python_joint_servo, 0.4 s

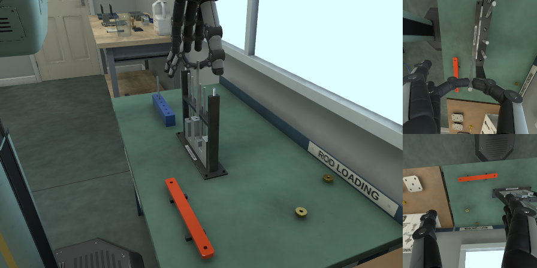R joints 160 61 -144 126 -84 29 52, 394 -367 440, 0 0 -100, 0 100 0, 126, tips 0 -75 145, 23 74 147, 0 74 147, -23 74 147. L joints 112 -9 -110 80 -71 29 -1, 481 -111 330, -7 1 -100, 100 0 -7, 2, tips 0 12 129, 23 -78 145, 0 -8 130, -23 -79 145. Torso joints 855. Base. Camera 213 -847 570, 31 81 -49, 93 -36 -1
right.servo_j([2.798, 1.073, -2.506, 2.206, -1.469, 0.512, 0.903])
right.gripper.move(0.126)
right.move_thumb(0.000, -0.075, 0.145)
right.move_index(0.023, 0.074, 0.147)
right.move_middle(0.000, 0.074, 0.147)
right.move_ring(-0.023, 0.074, 0.147)
left.servo_j([1.952, -0.156, -1.922, 1.394, -1.237, 0.510, -0.020])
left.gripper.move(0.002)
left.move_thumb(0.000, 0.012, 0.129)
left.move_index(0.023, -0.078, 0.145)
left.move_middle(0.000, -0.008, 0.130)
left.move_ring(-0.023, -0.079, 0.145)
torso.move(0.855)
base.move(0.000, 0.000, 0.000)

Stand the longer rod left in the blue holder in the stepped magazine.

right.servo_j([2.799, 1.074, -2.505, 2.208, -1.469, 0.513, 0.904])
left.servo_j([1.947, -0.220, -1.978, 1.228, -1.236, 0.572, -0.119])
left.gripper.move(0.000)
left.move_thumb(0.000, -0.004, 0.117)
left.move_middle(0.000, 0.017, 0.111)
